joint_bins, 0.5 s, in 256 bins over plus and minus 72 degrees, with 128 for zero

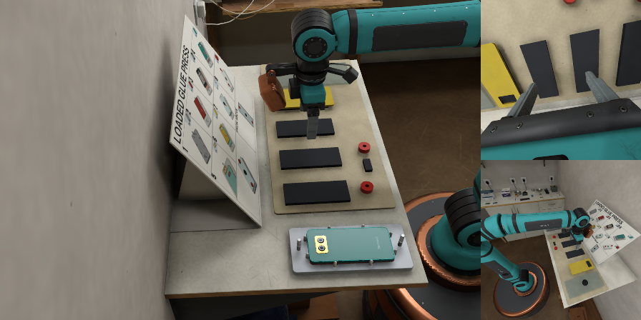R joints -17 -10 103 0 87 -6, 531 144 77, 0 1 -100, -38 92 1, 88. Camera 380 974 832, 25 -64 -73, -95 -31 -5

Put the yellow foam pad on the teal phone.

150 131 125 128 128 110 203
